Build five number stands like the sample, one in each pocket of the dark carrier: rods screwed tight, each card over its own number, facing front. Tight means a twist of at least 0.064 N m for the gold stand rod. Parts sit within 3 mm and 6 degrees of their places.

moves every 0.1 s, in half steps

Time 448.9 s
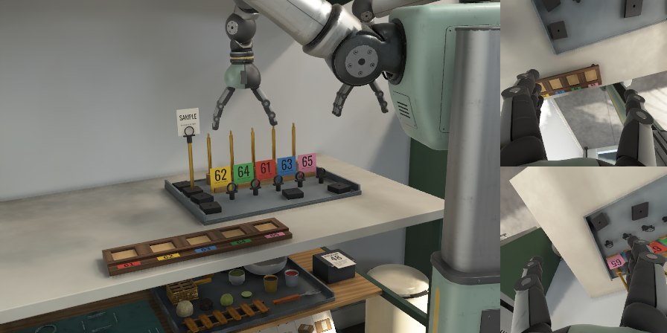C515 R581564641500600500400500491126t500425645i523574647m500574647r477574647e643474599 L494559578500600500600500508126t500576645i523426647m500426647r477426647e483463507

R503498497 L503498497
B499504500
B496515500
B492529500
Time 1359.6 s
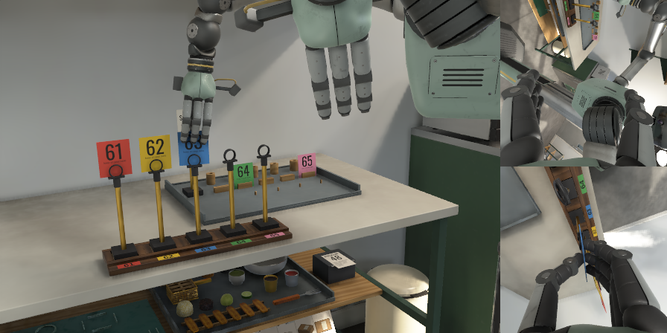C515 R465560542486598487521490403000t500493645i523507646m500507646r477508646e536468589 L525506407517547587492413549126t500576645i523426647m500426647r477426647e598452356

R503498503498478501500
R503500503500480500500
R503500501500482500500
R503498501501486502500
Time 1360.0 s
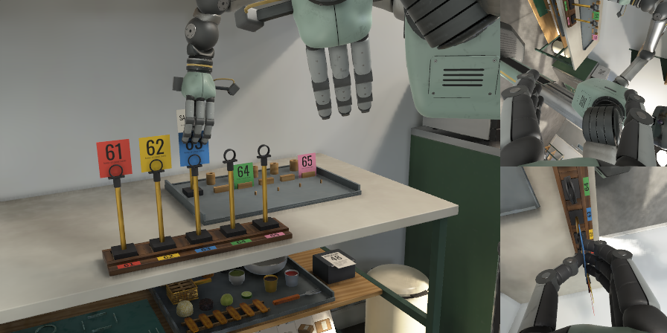C515 R465560542488598485536490407000t500493645i523507646m500507646r477508646e536468589 L525506407517547587492413549126t500576645i523426647m500426647r477426647e598452356

R503498501501490502500
R503498501500494500500
hold
hold
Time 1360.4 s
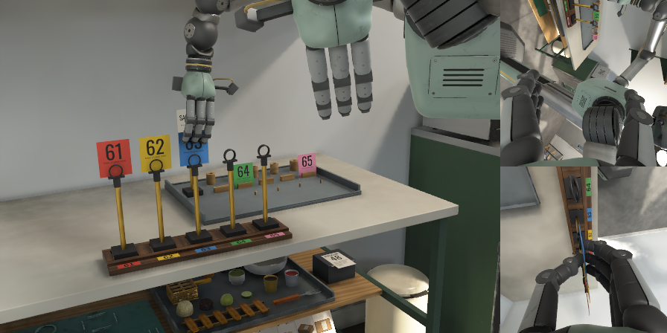C515 R465560542489598484540490409000t500493645i523507646m500507646r477508646e536467588 L525506407517547587492413549126t500576645i523426647m500426647r477426647e598452356

hold
R503500501500496500500
hold
R503500501500498500500
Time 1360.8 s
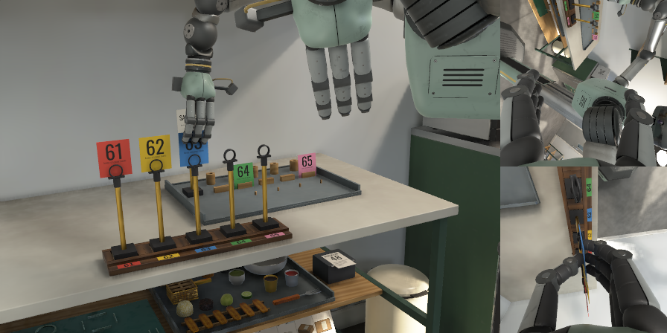C515 R465560542489598484542490410000t500493645i523507646m500507646r477508646e536467588 L525506407517547587492413549126t500576645i523426647m500426647r477426647e598452356

R503502501
R503504501
R503504503
Ri500495497m500496498r500494497
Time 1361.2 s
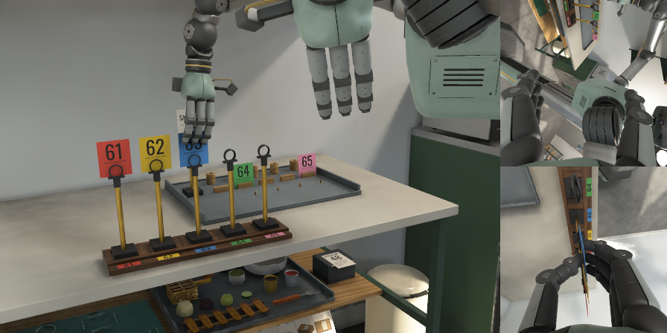C515 R465561542489598484542490410000t500493645i523507646m500507646r477508646e536467588 L525506407517547587492413549126t500576645i523426647m500426647r477426647e598452356

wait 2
Rt500504498i500497499m500498499r500497499
R503502503t500499500i500500501m500500501r500500501
R503500503m500501500r500501500
Rt500499500i500501500
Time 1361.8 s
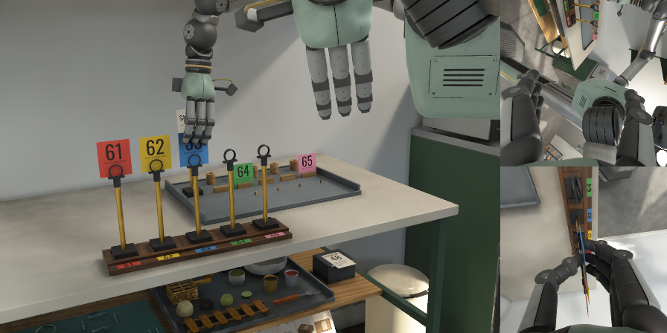C515 R465561542489598484542490410000t500491645i523508647m500508646r477509646e536468588 L525506407517547587492413549126t500576645i523426647m500426647r477426647e598452356

Rt500499500m500501500r500501500
Rt500499500i500501500m500502500r500502500
Rt500495500i500505500m500505500r500505500
Rt500491500i500508500m500508500r500509500
Rt500488500i500511500m500511500r500511500
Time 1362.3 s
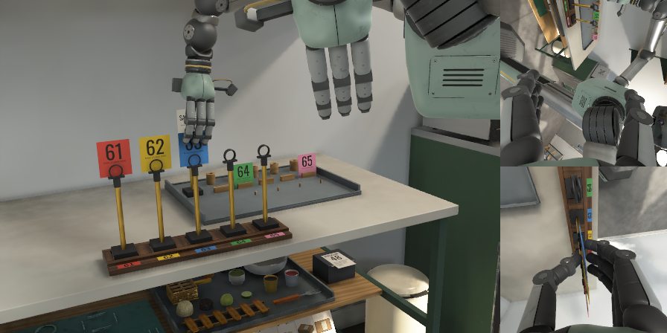C515 R465561542489598484542490410008t500487645i523512646m500513646r477513646e536468588 L525506407517547587492413549126t500576645i523426647m500426647r477426647e598452356

R503498501t500488500i500511500m500511500r500511500
Rt500492500m500507500r500506500
Ri500504500
hold
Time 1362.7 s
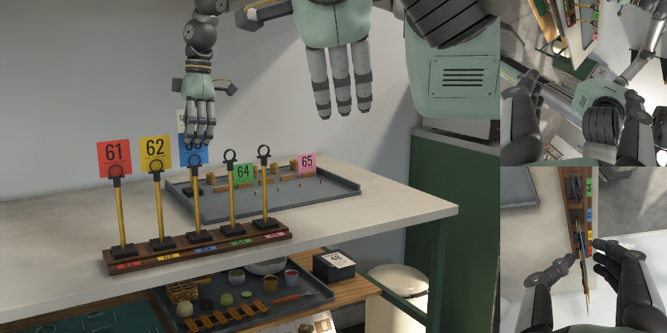C515 R465561542489598484542490410028t500477645i523522646m500523646r477523646e536468588 L525506407517547587492413549126t500576645i523426647m500426647r477426647e598452356

R503494501
R505490502
R505480502
R505470502
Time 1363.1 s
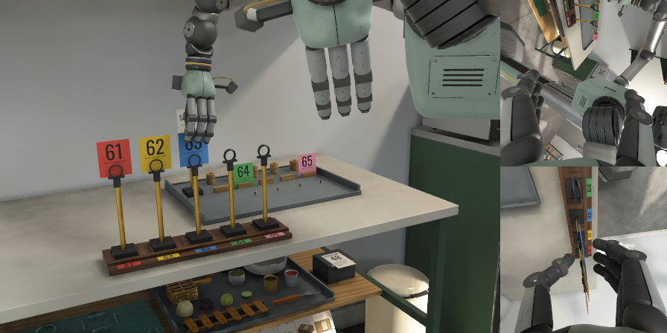C515 R465559542489598484542490410029t500476645i523522647m500523646r477523646e537466588 L525506407517547587492413549126t500576645i523426647m500426647r477426647e598452356

R505462502
R505458507
R504460518
R502470534
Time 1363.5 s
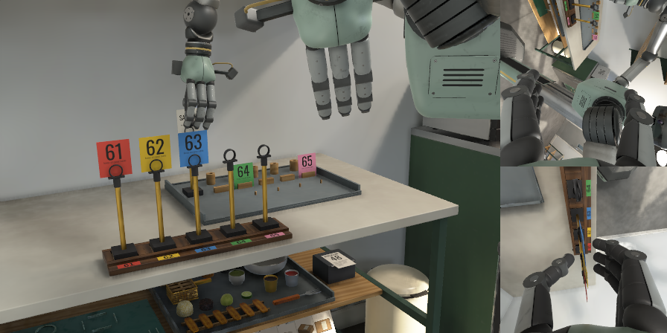C515 R466551544489598484542490410029t500476645i523522647m500523646r477523646e539462589 L525506407517547587492413549126t500576645i523426647m500426647r477426647e598452356

R499486557501500502500e516488512
R498504575503498501500
R502518584503498501500
R507526584503500501500
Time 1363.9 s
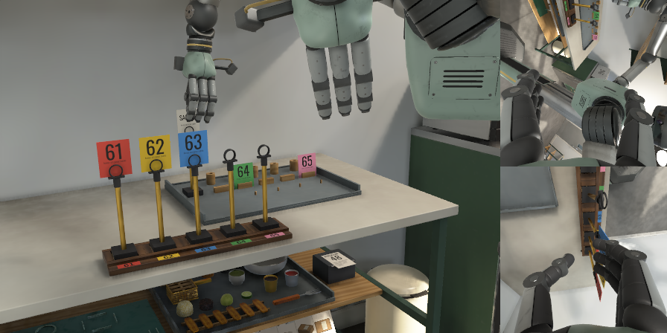C515 R465551558489598485543492410029t500476645i523522647m500523646r477523646e542462593 L525506407517547587492413549126t500576645i523426647m500426647r477426647e598453356

R516536580
R522542575503500501500
R527546571
R531546571
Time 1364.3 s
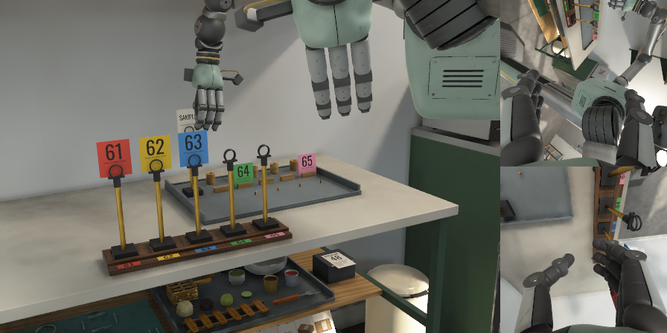C515 R469560574488598487543493410029t500476645i523522647m500523646r477523646e547467600 L525506407517547587492413549126t500576645i523426647m500426647r477426647e598452356

R532548573503500501500e527520532
R530550574
R527548571e524536531
R529548570501500502500
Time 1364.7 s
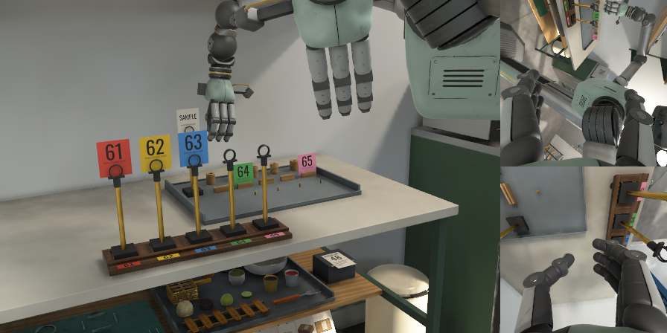C515 R475570590488599488543494410029t500476645i523522647m500523646r477523646e553472608 L525506407517547587492413549126t500576645i523426647m500426647r477426647e598452356

R530548572
R530546574503500501500e524536524
R530544572
R528542573503502501500
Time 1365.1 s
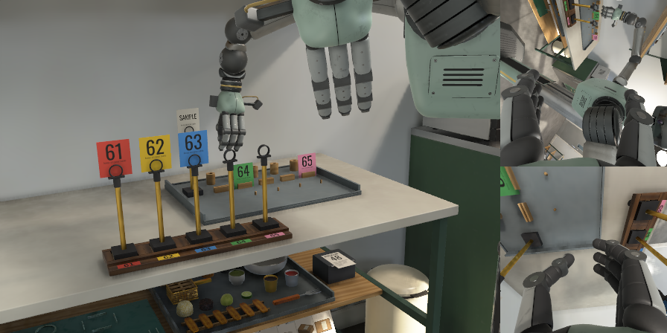C515 R481581606487599489544495410029t500476645i523522647m500523646r477523646e559480613 L525506407517547587492413549126t500576645i523426647m500426647r477426647e598452356

R529538575
R527532576503500501500e516532512
R524532579
R523530582
